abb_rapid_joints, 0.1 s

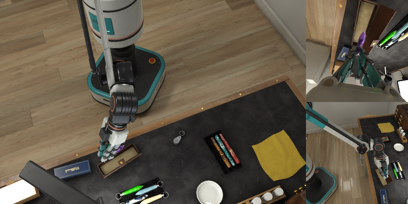R joints -34 56 134 -24 75 71, 740 363 125, 42 -18 -89, 54 84 9, 13. Torso joints 138. Camera 990 689 1167, -43 -22 -88, -40 92 -3
MoveAbsJ [-34.1,56.2,133.7,-23.6,75.2,71.3], vmax, fine, tool0;
g_MoveTo 13.4;
Set_torso [138.3];

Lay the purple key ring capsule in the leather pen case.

MoveAbsJ [-33.9,58.1,135.0,-23.7,75.2,71.3], vmax, fine, tool0;
g_MoveTo 7.7;
